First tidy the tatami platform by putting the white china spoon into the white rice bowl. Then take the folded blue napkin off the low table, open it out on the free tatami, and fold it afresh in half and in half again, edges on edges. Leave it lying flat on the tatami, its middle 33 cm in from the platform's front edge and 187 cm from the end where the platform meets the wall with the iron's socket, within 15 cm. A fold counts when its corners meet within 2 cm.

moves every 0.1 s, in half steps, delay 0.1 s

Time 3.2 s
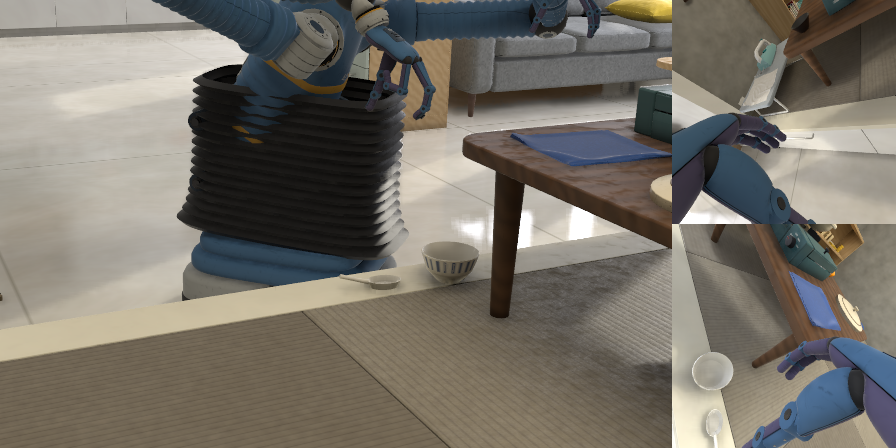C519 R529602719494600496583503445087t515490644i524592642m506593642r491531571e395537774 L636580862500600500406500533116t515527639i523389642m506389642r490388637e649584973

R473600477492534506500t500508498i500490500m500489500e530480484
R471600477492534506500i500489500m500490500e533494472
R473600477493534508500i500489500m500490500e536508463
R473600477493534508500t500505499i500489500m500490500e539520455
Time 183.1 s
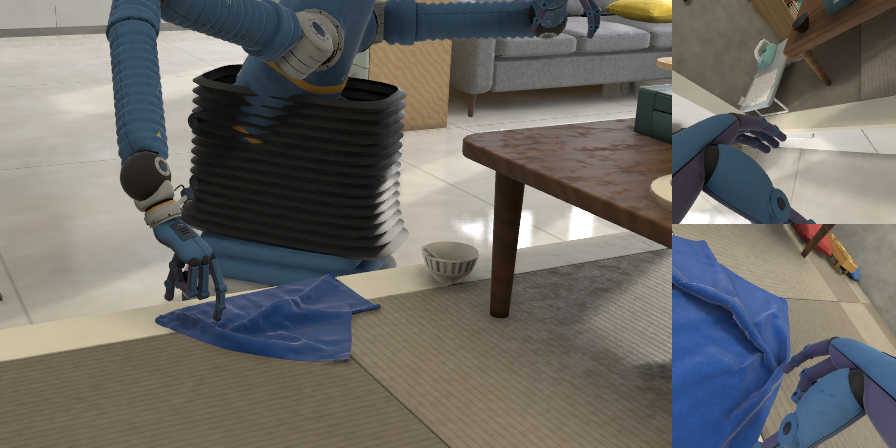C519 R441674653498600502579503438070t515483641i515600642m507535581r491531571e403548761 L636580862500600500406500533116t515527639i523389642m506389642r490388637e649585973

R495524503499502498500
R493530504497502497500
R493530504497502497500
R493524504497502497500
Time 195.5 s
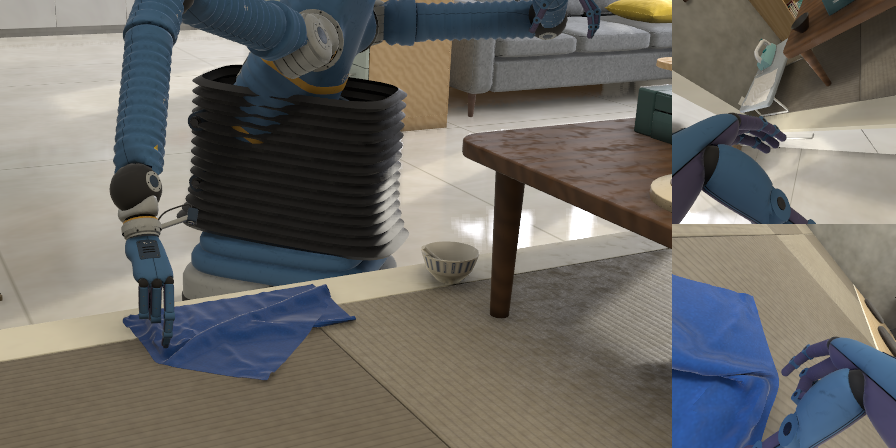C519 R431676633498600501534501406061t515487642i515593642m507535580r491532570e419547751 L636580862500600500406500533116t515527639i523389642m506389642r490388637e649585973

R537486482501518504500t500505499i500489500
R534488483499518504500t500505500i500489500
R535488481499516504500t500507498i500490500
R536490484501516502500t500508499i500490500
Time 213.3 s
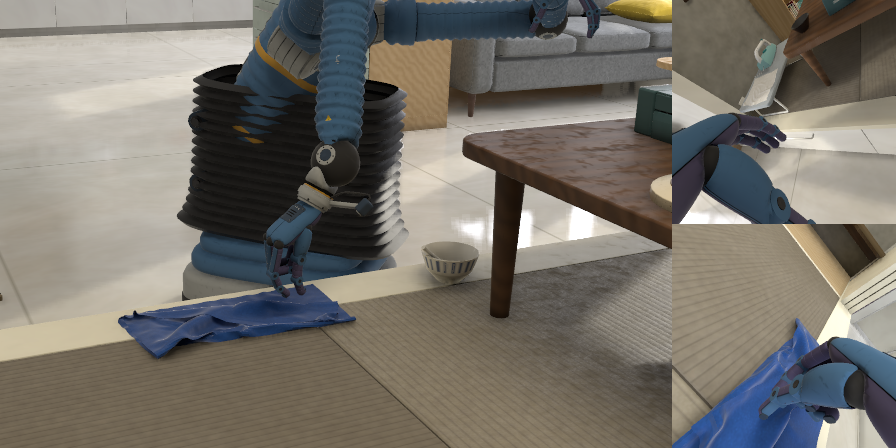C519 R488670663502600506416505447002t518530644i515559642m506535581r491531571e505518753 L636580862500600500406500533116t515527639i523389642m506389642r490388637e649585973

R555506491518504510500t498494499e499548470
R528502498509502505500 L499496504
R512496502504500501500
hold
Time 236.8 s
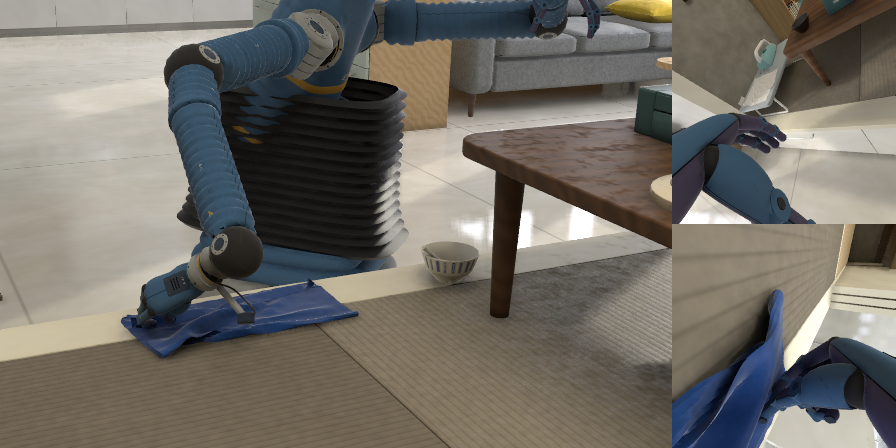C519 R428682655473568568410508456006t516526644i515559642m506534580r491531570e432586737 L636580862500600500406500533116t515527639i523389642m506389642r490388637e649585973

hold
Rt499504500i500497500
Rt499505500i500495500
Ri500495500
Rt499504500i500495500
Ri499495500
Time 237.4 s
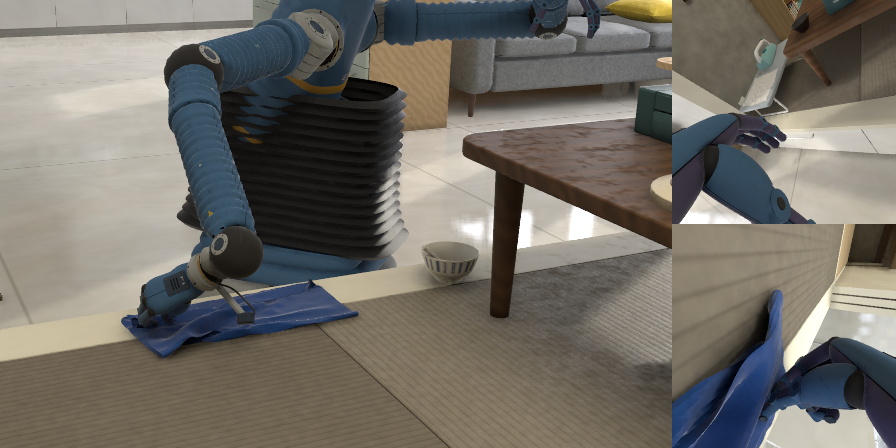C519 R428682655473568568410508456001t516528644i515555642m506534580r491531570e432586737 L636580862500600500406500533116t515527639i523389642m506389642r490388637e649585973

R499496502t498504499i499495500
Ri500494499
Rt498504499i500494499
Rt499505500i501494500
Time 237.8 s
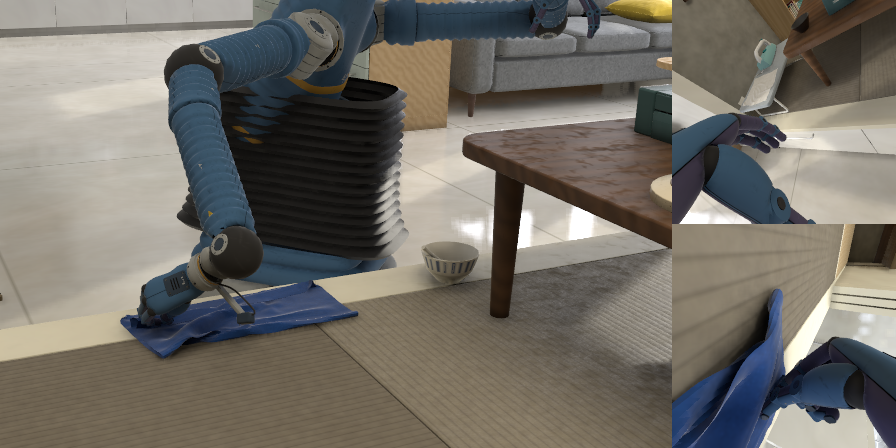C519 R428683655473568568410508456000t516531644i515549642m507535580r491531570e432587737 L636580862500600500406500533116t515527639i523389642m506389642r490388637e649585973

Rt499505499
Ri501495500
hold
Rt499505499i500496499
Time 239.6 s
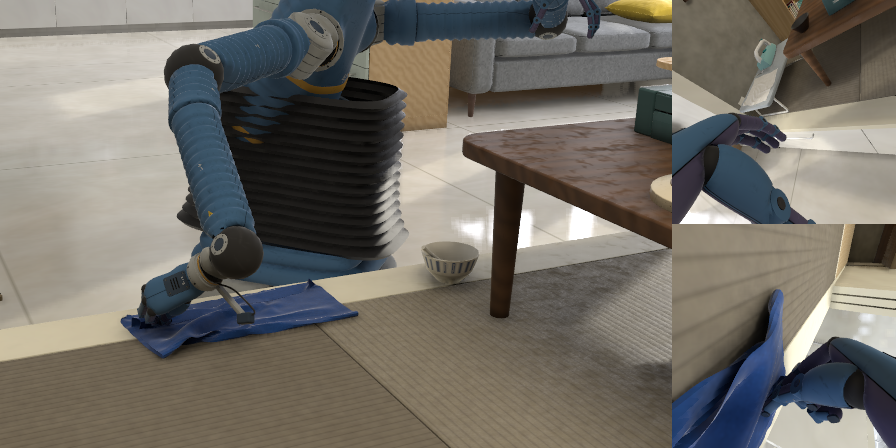C519 R428682655473568568410508456000t516534644i515544643m506535578r491531567e432587737 L636580862500600500406500533116t515527639i523389642m506389642r490388637e649585973

hold
Rm500500496r500501497
Rr500501497
R499492504496500499500
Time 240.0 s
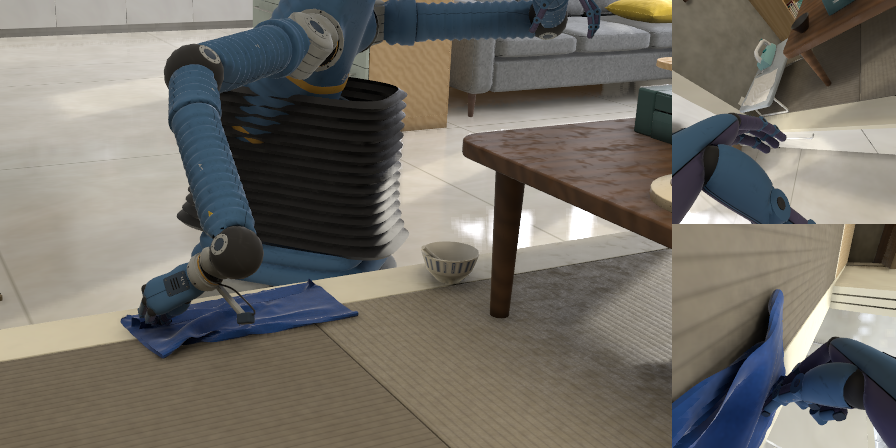C519 R428683655473568568410508456000t516534644i515544643m506536577r491533562e432587737 L636580862500600500406500533116t515527639i523389642m506389642r490388637e649585973

R498490506490500497500m501500496r500502498
R496484507481502492500
R493480510474502488500e453464523
R492476512471502487500m500500496e445458531
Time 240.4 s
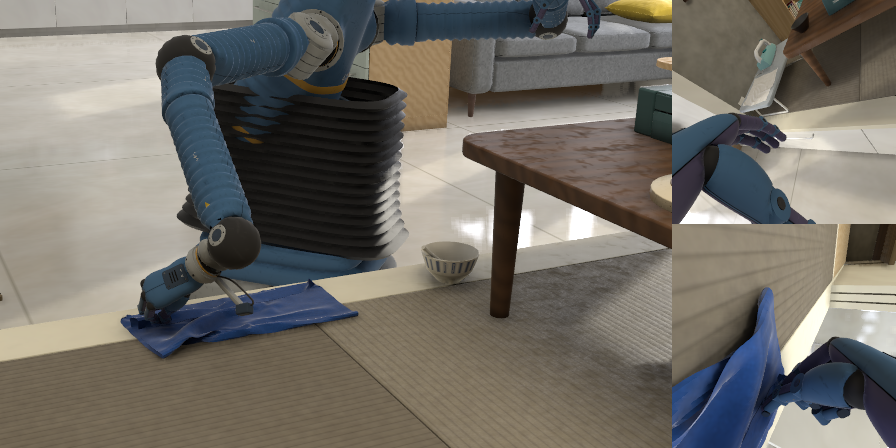C519 R427681655476575562410507456000t516534644i515544643m507536576r491535559e427583739 L636580862500600500406500533116t515527639i523389642m506389642r490388637e649585973

R494476513469502486500e445464531
R494478513469502486500e448464532
R492480512471502487500m500500496
R492478512471502487500
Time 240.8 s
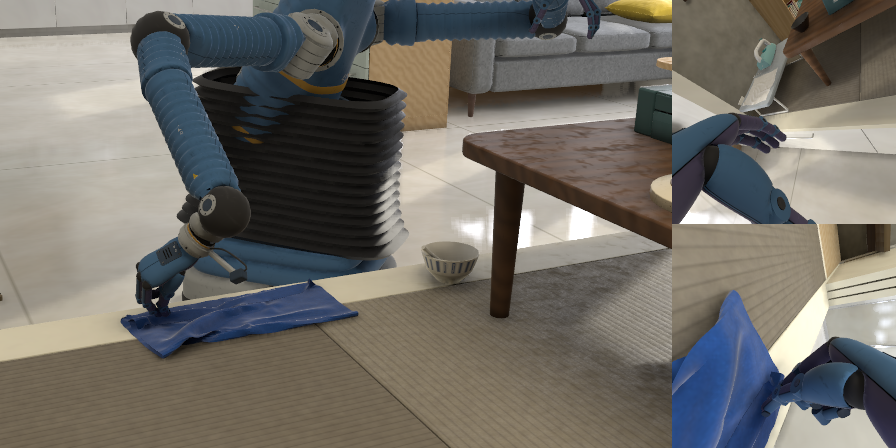C519 R427678657484589543411506455000t516534644i515544643m506536575r491535559e414573747 L637580862500600500406500533116t515527639i523389642m506389642r490388637e649585973

R492480512471500487500
R495484511478500489500m500500496
R497488510488502492500t499504500i501497498r500499502
Rt499503500i500498498m500499498r500498504
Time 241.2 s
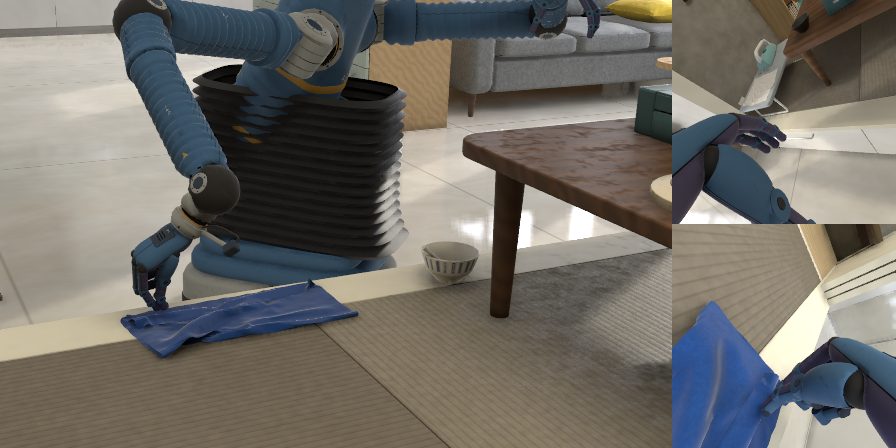C519 R426676658491596527411505455000t516534644i515545643m506536574r491535559e404565754 L636580862500600500406500533116t515527639i523389642m506389642r490388637e649585973

R498494501496500499500m500498500r500498505
Rt499504499r500499503
Ri501496498m500499499r500500501
Rr500500499
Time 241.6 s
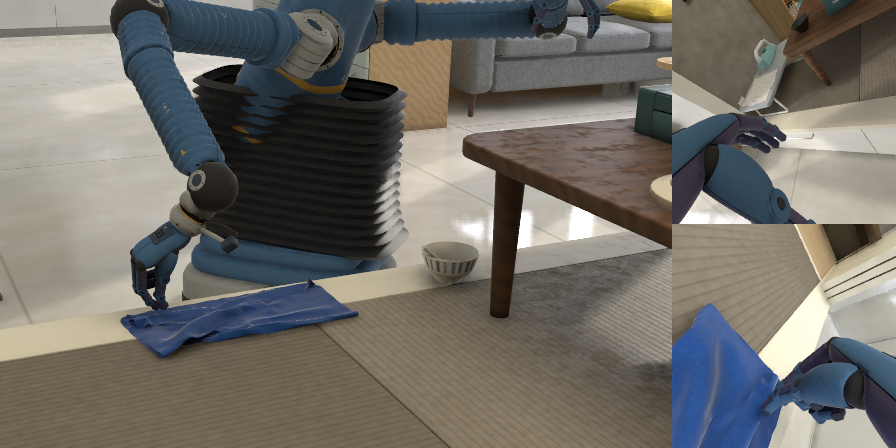C519 R425676658492597525411505455000t516535644i515546643m506535575r491533564e402564756 L636580862500600500406500533116t515527639i523389642m506389642r490388637e649585973

Ri501496498
Rt499502499
R502496501i500496498
hold
hold
Rt499501499i501496498
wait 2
R500496500504500501500t499499499i500498498m499500499r500500501
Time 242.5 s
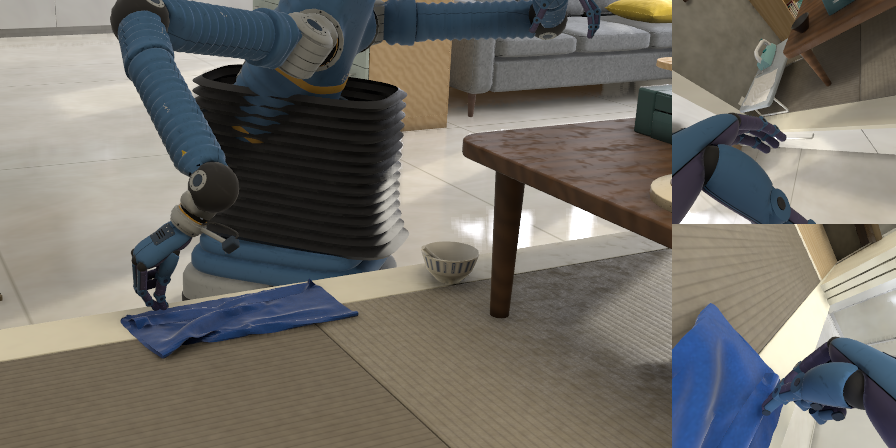C519 R426676658492597525411505455000t517535643i515547643m506535575r491533563e403564756 L636580862500600500406500533116t515527639i523389642m506389642r490388637e649585973

R502498499509500505500t499493500i500505500m499499502r500499503
R504500493518500510500t499487500i500512500m499500503r500499506
R505502491526500512500t499485500i500514501m499500503r500499506
R507504490529500513500m499500503
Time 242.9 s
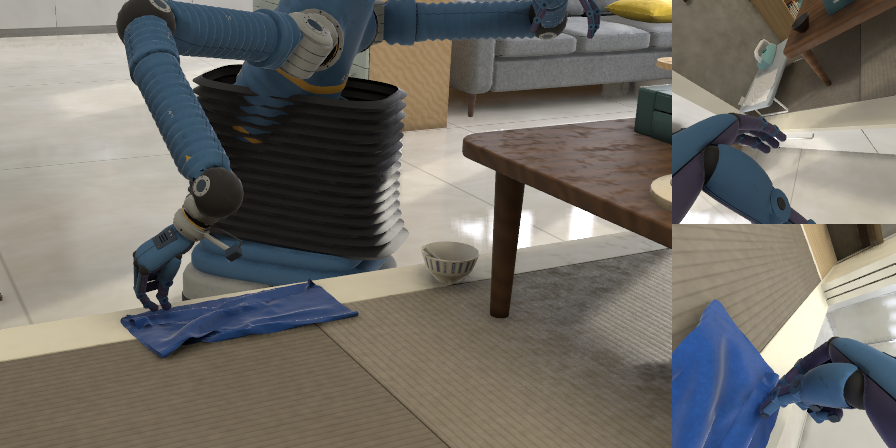C519 R426676657488593534411505455001t517529644i515555643m505535577r491532568e406566753 L636580862500600500406500533116t515527639i523389642m506389642r490388637e649585973

R507504490529498515500m500500503
R509504490529498515500
R509504492529500515500t499497500m500500502
R507504492529500515500
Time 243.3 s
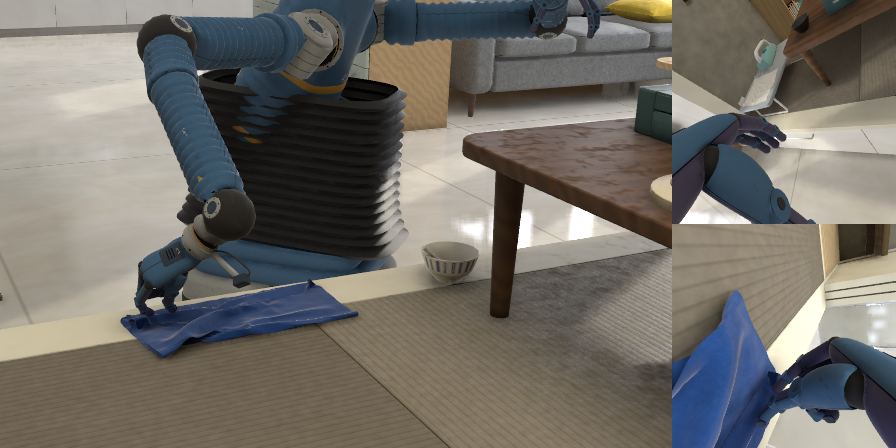C519 R427677656479582553410505456010t516523644i515563644m505535580r491532571e418574744 L636580862500600500406500533116t515527639i523389642m506389642r490388637e649585973

R507504492527498514500
R506504493522498511500t499499500
R503500497512500508500
R502496501505500504500
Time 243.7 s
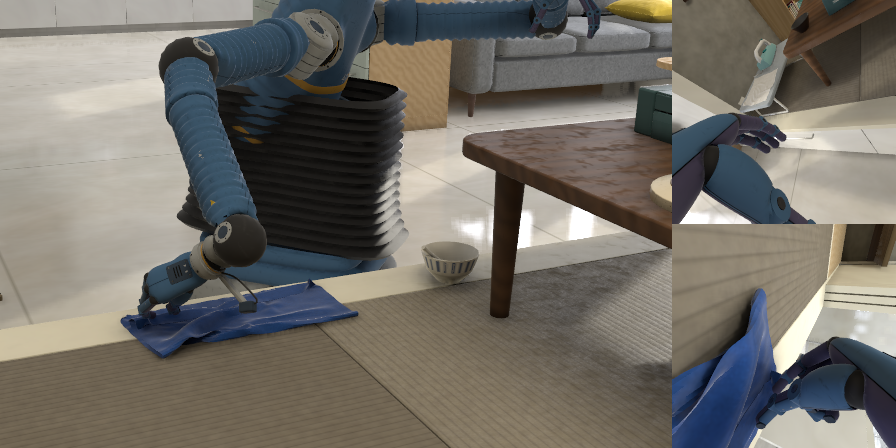C519 R428678655472569566410505457013t516521644i515563644m505534580r491532571e429583738 L636580862500600500406500533116t515527639i523389642m506389642r490388637e649585973

hold
R499496502
hold
hold
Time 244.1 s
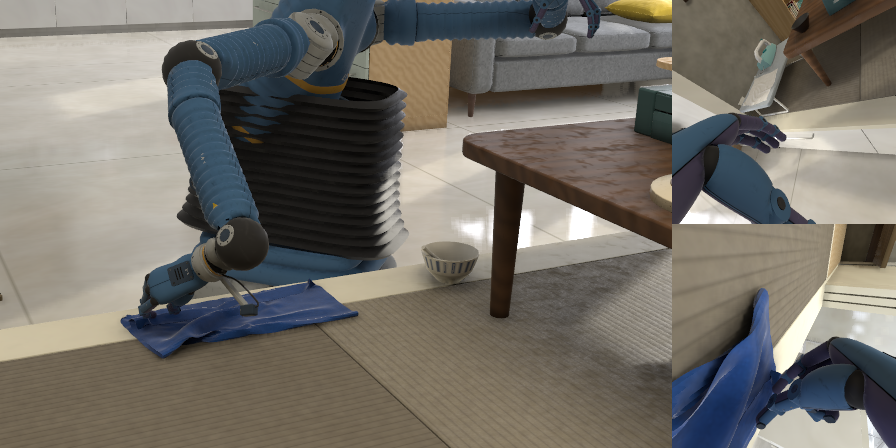C519 R429678655471568567410505457013t516521644i515563644m505534580r491532571e431585737 L636580862500600500406500533116t515527639i523389642m506389642r490388637e649585973

Rt499500501
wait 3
R496494501
hold
hold
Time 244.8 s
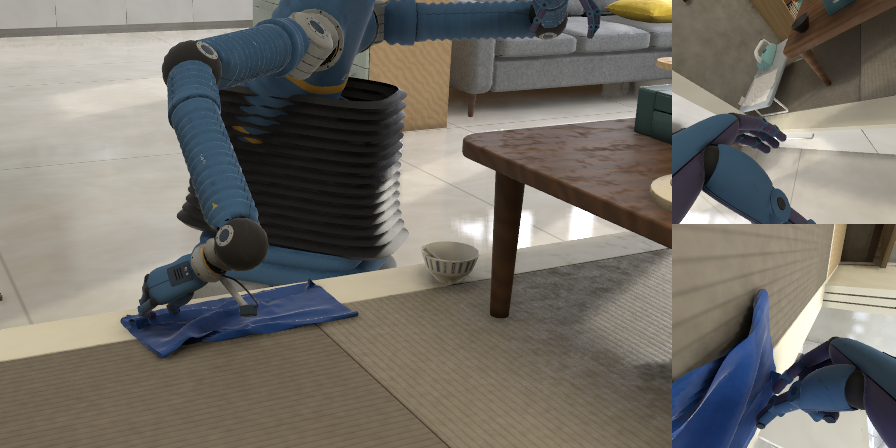C519 R428678655471568567410505457012t515521645i515563644m505534581r491532571e431585737 L636580862500600500406500533116t515527639i523389642m506389642r490388637e649585973

R499496502
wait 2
R499498502
R499504502499500502500
R499512502499500504500
R501518502499500504500
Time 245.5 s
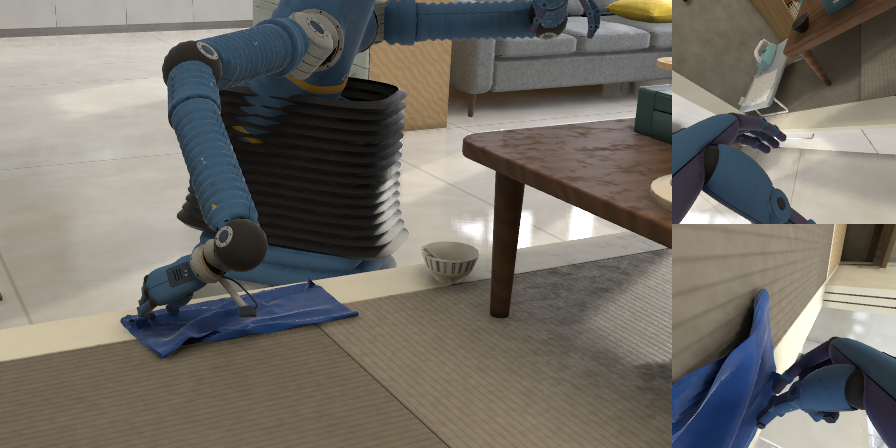C519 R428679655471568567410505457012t515521645i515563644m505534581r491532571e431585737 L636580862500600500406500533116t515527639i523389642m506389642r490388637e649585973

R501516502497500503500
R499508502m501500500
R499500502t500498500i500495498r500500499
Rt500502500i500491497m501500497r500500496
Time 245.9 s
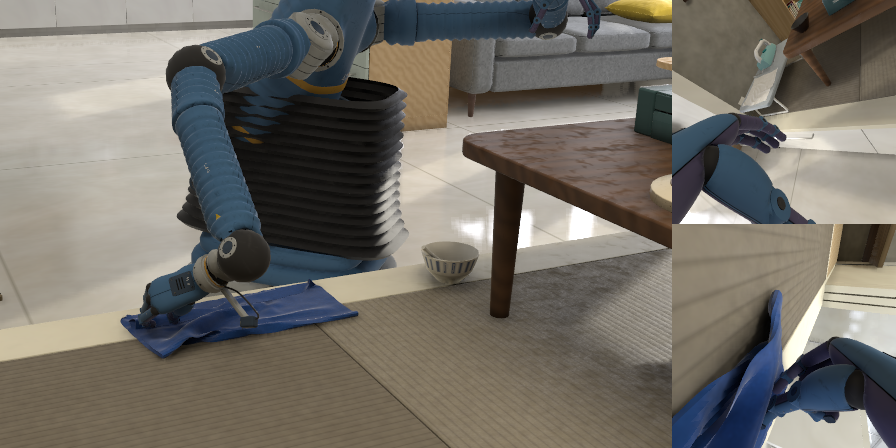C519 R428683655469568566410502457012t515521645i515562643m505534581r491532571e433587736 L636580862500600500406500533116t515527639i523389642m506389642r490388637e649585973

R499498502t500503500m501500496
Rm501500496r500500496
Rt500503500i500497499m501500496r500501496
Rm501500496
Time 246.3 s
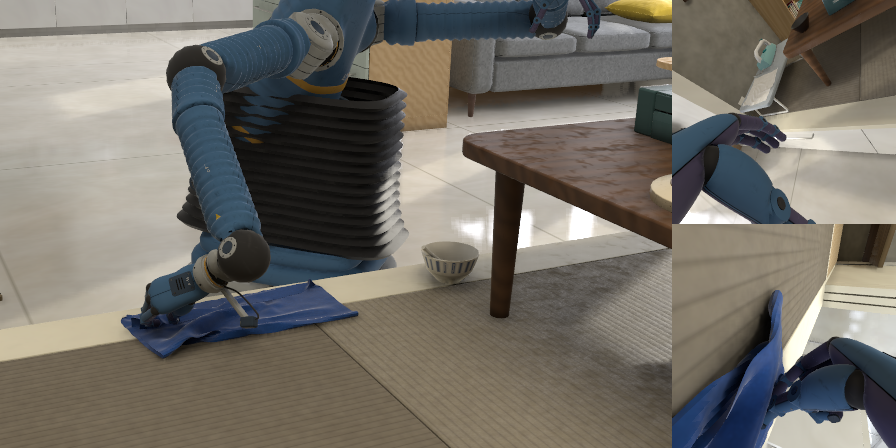C519 R428683655470568566410502457008t514521645i515555641m506534579r491532566e433587736 L636580862500600500406500533116t515527639i523389642m506389642r490388637e649585973

Rt500504500i500497500m501500496r500501497
Ri500498500m501500496r500501497
Ri500498500m501500496
Rt500504500i500498500m501500496r500501499
hold
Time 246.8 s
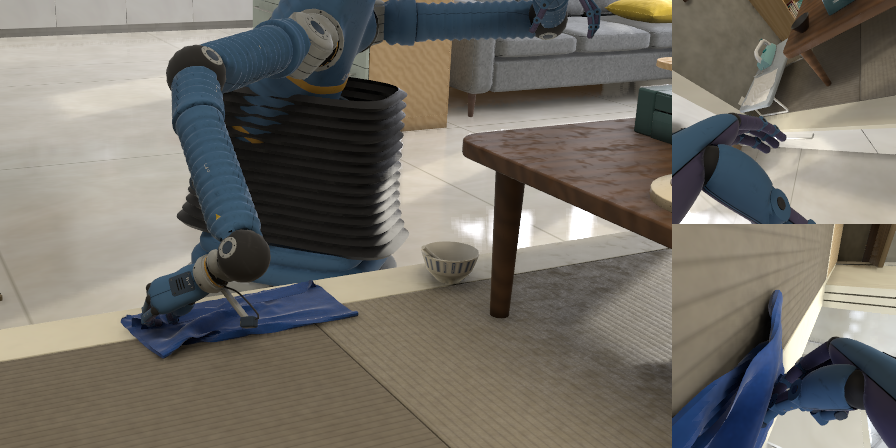C519 R428683655470568566410502457005t515523645i516552641m506534577r491534561e433587736 L636580862500600500406500533116t515527639i523389642m506389642r490388637e649585973

Ri500498500m501500496
Rt500504500i500498499
Ri500498499
Rt500504500
Rm501500496
Rt500504500
Ri500498500
hold
Rt500504500
Rt500505500
R499496504498500499500i500498500
R498492506492500498500
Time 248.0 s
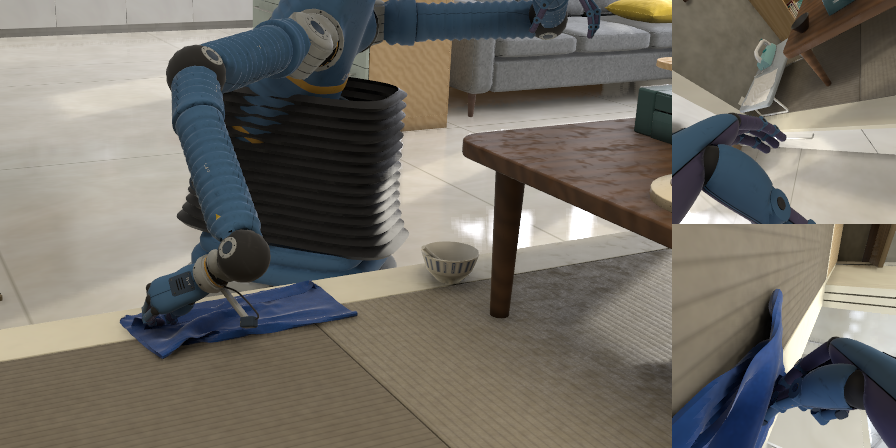C519 R428683655470568566410502457001t515525645i516549640m506534576r491534561e433587736 L636580862500600500406500533116t515527639i523389642m506389642r490388637e649585973

R496486507483498493500t500505500
R493480510475498486500i500498500m500500496
R490474512472500483500t499504500e443454531
R490472512470502481500t499504500i500498500m500500496e440460534
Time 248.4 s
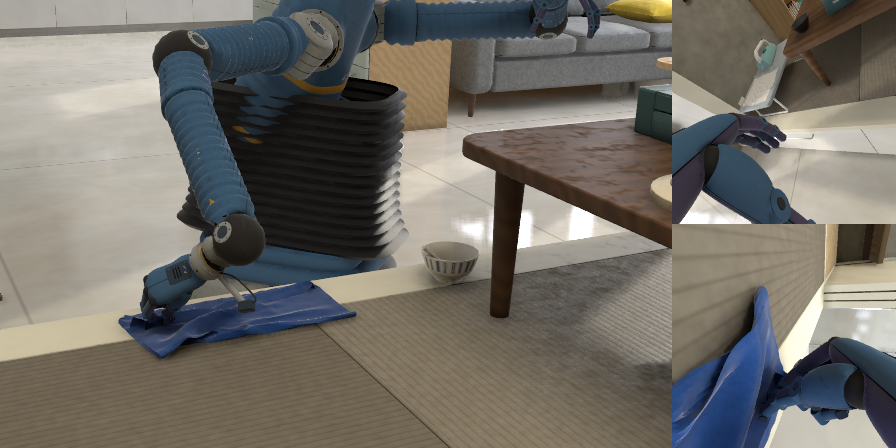C519 R427681656474578556411502455000t516529645i516547641m506535575r491534561e426580740 L636580862500600500406500533116t515527639i523389642m506389642r490388637e649585973

R492474512470502481500i500498499m501500496e443458537
R492476514470500483500e444460540
R494478513474500484500i500497499e457466531
R495484509483500488500e473482521
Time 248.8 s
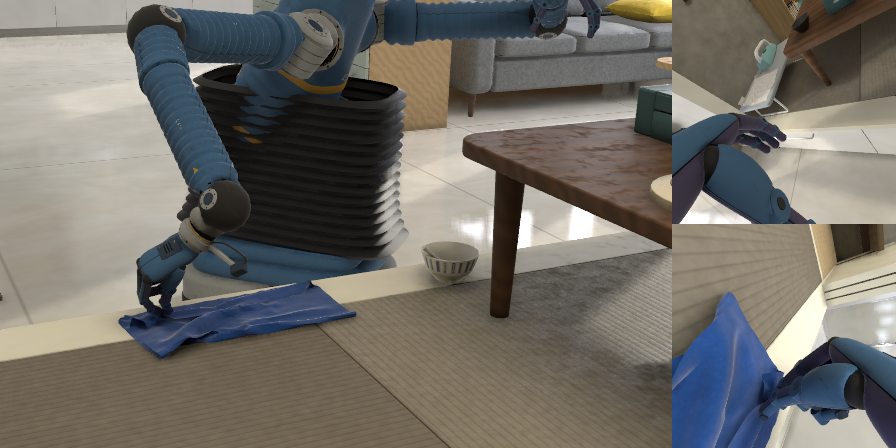C519 R427677657485591538411504455000t516530645i516547641m507535574r491534561e412570748 L636580862500600500406500533116t515527639i523389642m506389642r490388637e649585973

R498488506492500493500
R499494502497500497500
hold
hold
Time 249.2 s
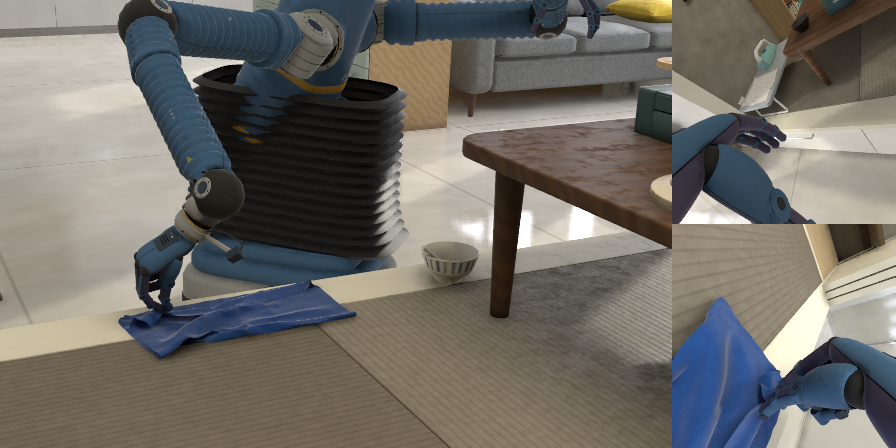C519 R427676658489594533411505454000t517530645i516546641m507535574r491534561e407566752 L636580862500600500406500533116t515527639i523389642m506389642r490388637e649585973

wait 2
R499496502
R501496502
hold
R502496501
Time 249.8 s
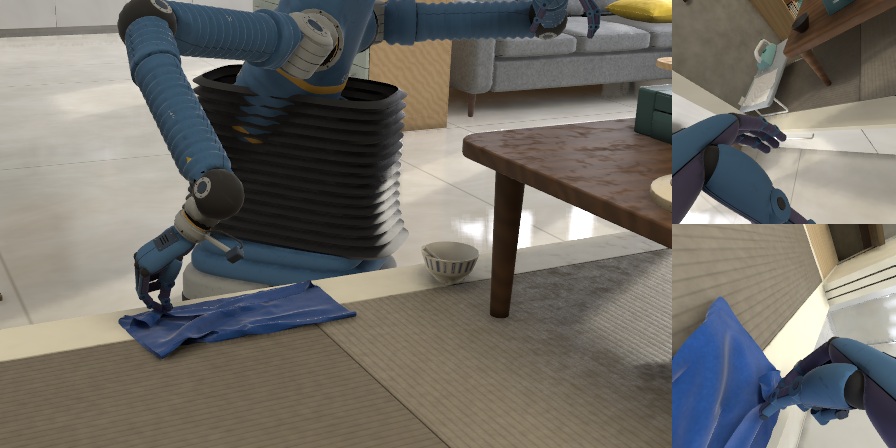C519 R427676658489594533411505455000t517530645i516546641m507535574r491534561e407566752 L636580862500600500406500533116t515527639i523389642m506389642r490388637e649585973

hold
hold
hold
R497494503494502498500t499506499i501495498m500500496
R496492507489502495500r500501499
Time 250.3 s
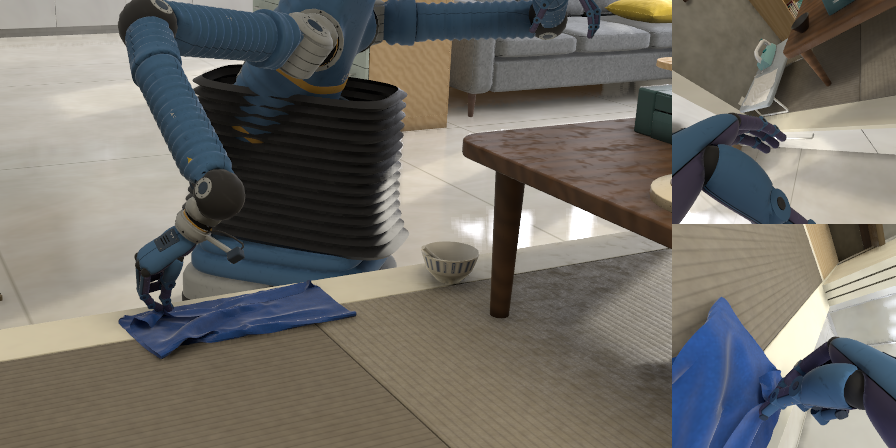C519 R427676658489594533411505455000t517530645i516546641m507535574r491534561e407566752 L636580862500600500406500533116t515527639i523389642m506389642r490388637e649585973

R492488512482500490500t499507500r500501498
R492488514473500486500t499507500i500494498m500500496r500501498
R491488516469500484500r500501498
R492488519469500484500
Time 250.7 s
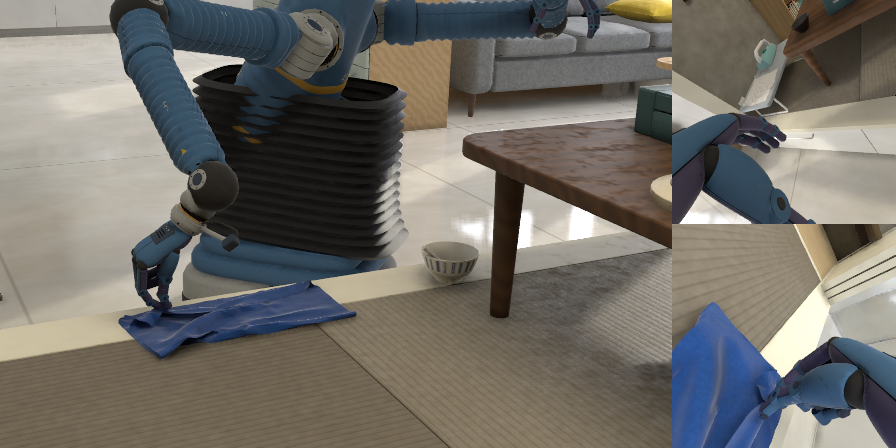C519 R426676659495598520411505454000t517531645i516546641m506535572r491535559e401562758 L636580862500600500406500533116t515527639i523389642m506389642r490388637e649585973

R490488518470502483500m501500496
R488490517468502482500
R490492518468500482500e455496545
R490494518469500484500t499507499
